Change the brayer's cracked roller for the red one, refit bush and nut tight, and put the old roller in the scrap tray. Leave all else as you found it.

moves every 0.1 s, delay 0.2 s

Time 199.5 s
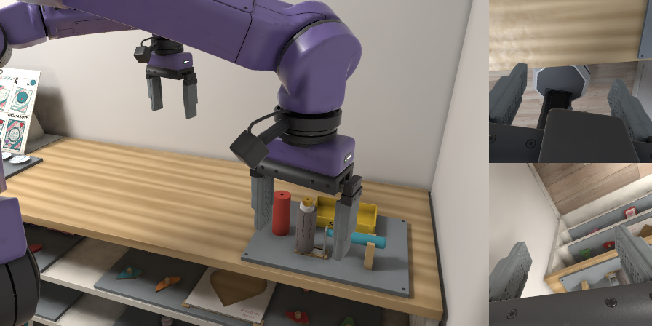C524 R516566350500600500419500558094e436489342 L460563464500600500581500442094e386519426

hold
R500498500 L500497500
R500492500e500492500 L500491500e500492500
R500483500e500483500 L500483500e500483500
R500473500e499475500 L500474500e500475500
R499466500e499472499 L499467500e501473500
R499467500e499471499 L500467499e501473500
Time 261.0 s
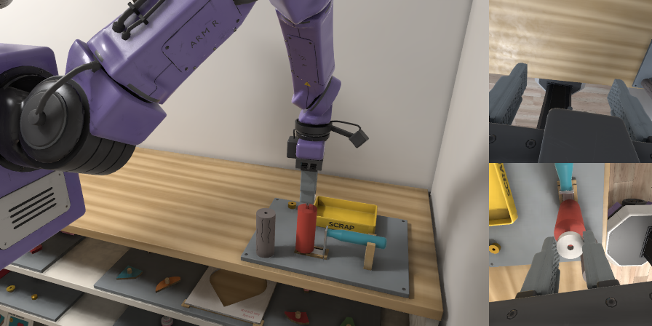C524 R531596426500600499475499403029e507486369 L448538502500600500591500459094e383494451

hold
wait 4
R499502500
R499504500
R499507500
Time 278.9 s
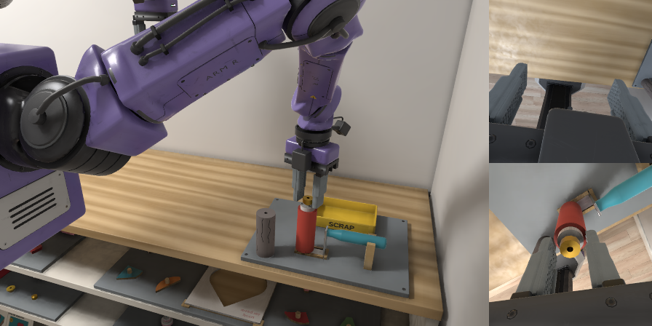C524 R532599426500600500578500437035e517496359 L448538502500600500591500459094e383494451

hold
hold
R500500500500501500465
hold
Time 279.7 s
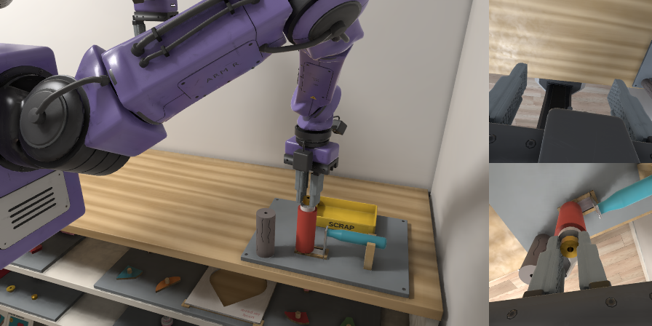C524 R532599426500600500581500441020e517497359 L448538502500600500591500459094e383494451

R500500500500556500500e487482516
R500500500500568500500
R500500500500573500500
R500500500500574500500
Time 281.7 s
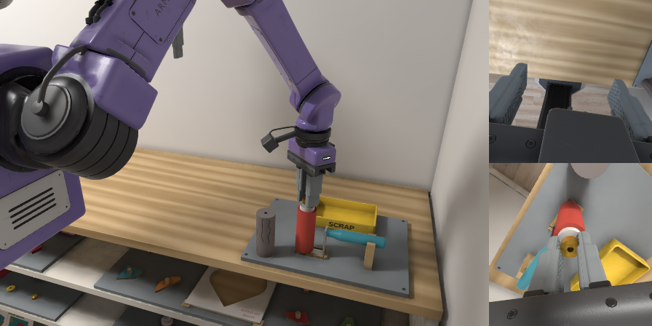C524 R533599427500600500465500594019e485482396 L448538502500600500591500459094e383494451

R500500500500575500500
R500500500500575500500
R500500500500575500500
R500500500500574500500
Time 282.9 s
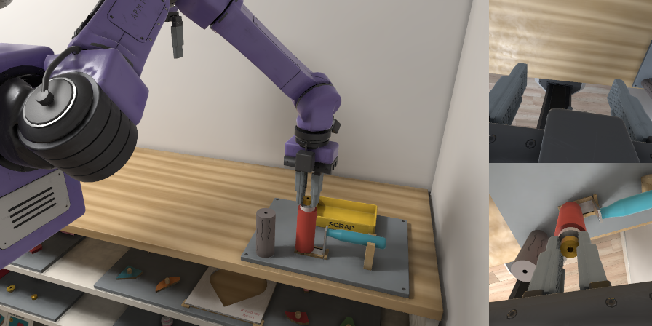C524 R532599426500600500584500445019e469491413 L448538502500600500591500459094e383494450

R500500500500519500515e496504503
hold
hold
hold
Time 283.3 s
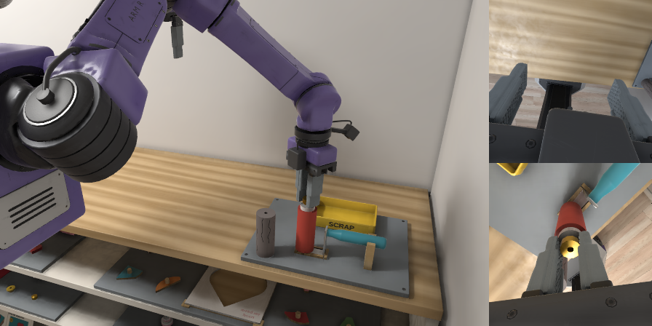C524 R532599426500600500551500414034e467493414 L448538502500600500591500459094e383494451

R500500499500487500500
R500500499500465500500
R500500499500444500500e507492494
R499500500500431500500
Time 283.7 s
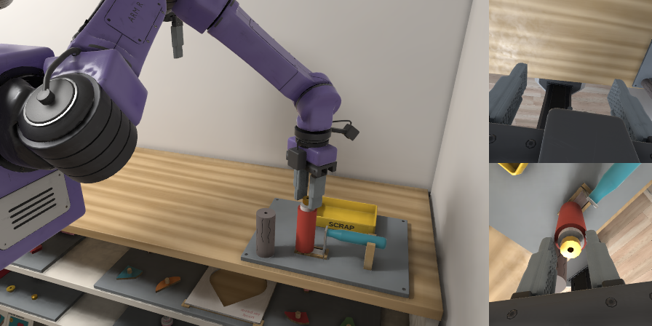C524 R532599426500600500556500417034e467493415 L448538502500600499591500459094e383494451

R500499500500427500500
R500500500500426500500e511490489
R500500500500425500500
R500500500500425500500
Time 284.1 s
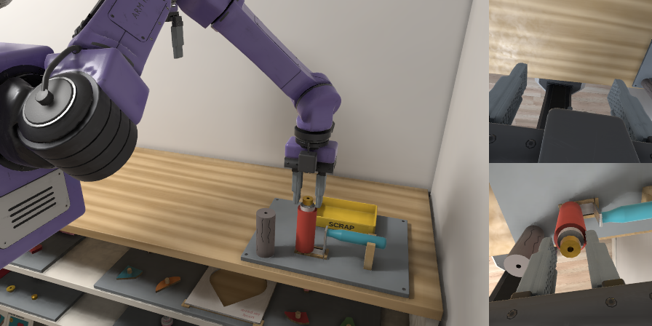C524 R532599426500600500597500477034e470490412 L448538502500600500591500459094e383493451

R500500500500425500500
R499499500500425500500e515489484
R499499500500426500500
R499499500500426500500
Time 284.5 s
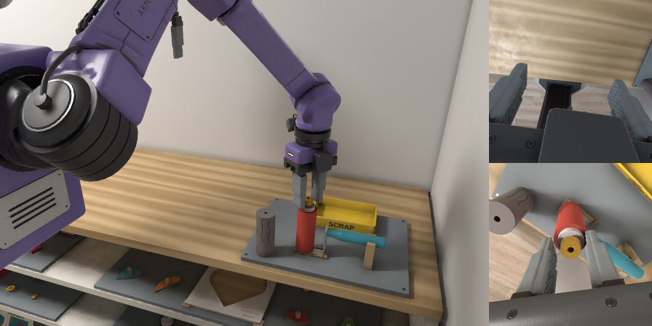C524 R533600426500600500582500557034e474487408 L448538502500600499591500459094e383494451

R500500500500425501500
R500500500500425501500
R501500501500425500500
R500500501500426500500e519494480
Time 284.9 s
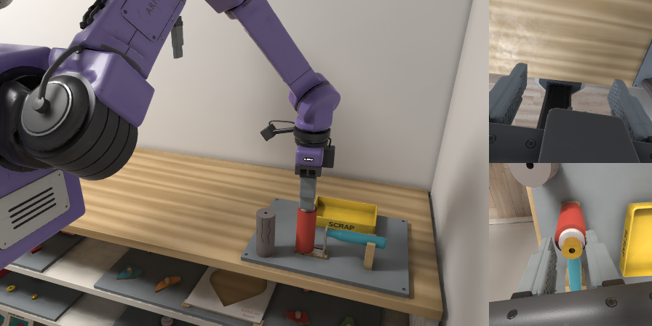C524 R533599427500600500513500599034e480484402 L448538502500600499591500459094e383494451

R500499500500426500500
R499499500500426500500
R499500500500425500500
R500500500500425500500
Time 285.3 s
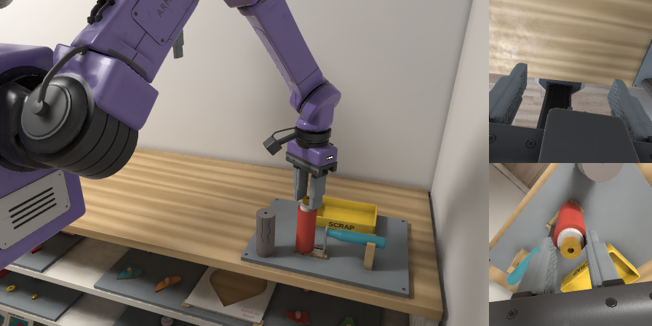C524 R533599427500600500435500576034e486481395 L448538502500600499591500459094e383494451

R500500499500426500500
R501499500500426500500
R500500500500426500500
R500500501500426500500
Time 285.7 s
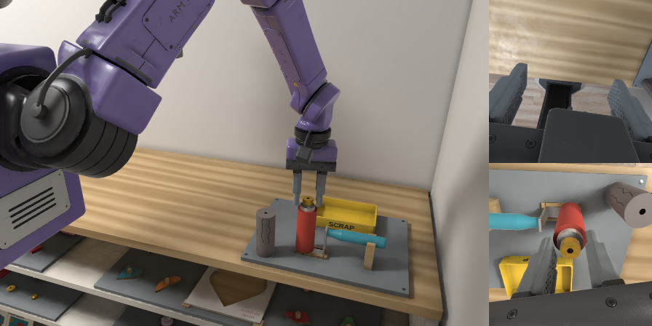C524 R532599427500600500400500503034e494481387 L448538502500600499591500459094e383494451

R500500500500426500500
R500500500500426500500
R500500500500426500500
R500500500500425500500
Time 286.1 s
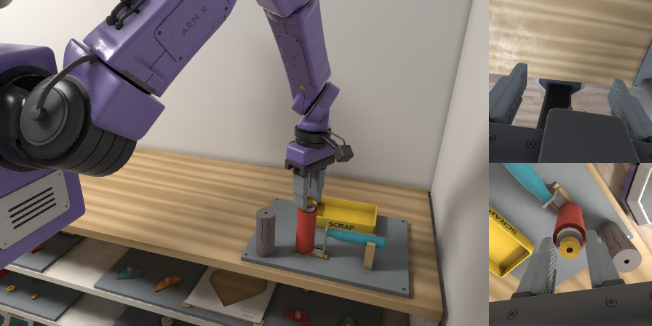C524 R531599427500600499431499428034e502483378 L448538502500600499591500459094e383494451

R500500500501425500500
R500499500501426500500
R500500500501426500500
R500500500500426500500
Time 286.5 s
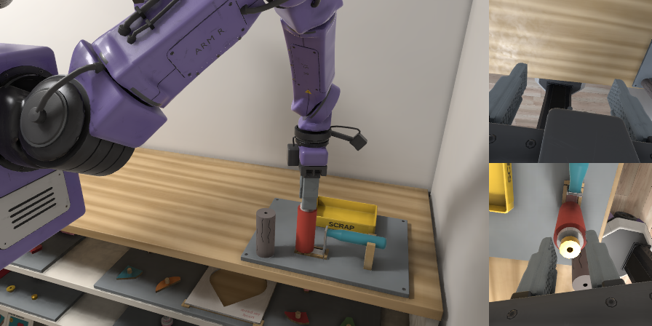C524 R531599426500600499508499400034e510488369 L448538502500600499591500459094e383494451

R500500500500438500500
R500500500500460499500
hold
hold
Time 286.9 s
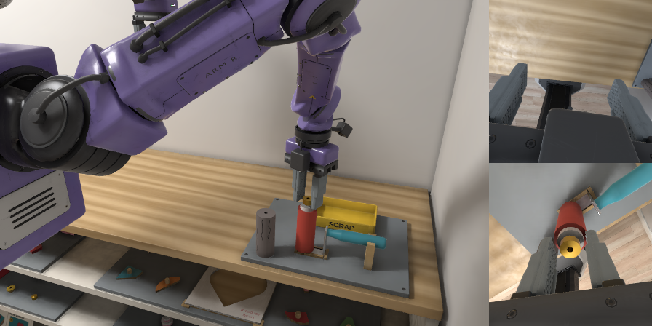C524 R532599426500600500575500434034e516495361 L448538502500600500591500459094e383494451

hold
hold
R500499500500501500465
hold
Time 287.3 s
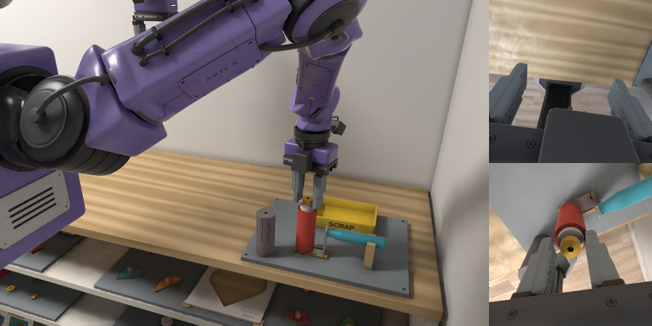C524 R532599426501600500581499442034e517497359 L448538502500600500591500459094e383494451

hold
R500500500500500500500
R500500500500504500500
R500499500500523500500
R500499500500545500500
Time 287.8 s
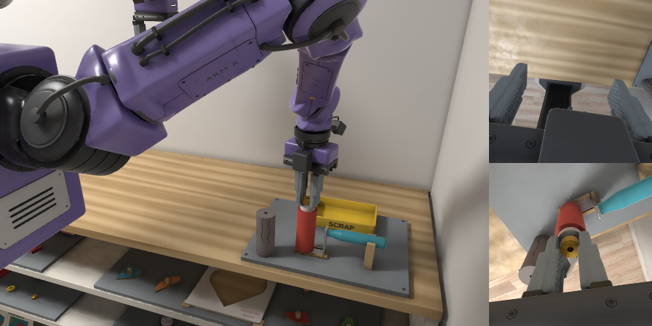C524 R532599426501600500581499441021e517497359 L448538502500600500591500459094e383494451

R500499500500563500500
R499500500500571500500
R500500500500574500500
R500500500500575500500
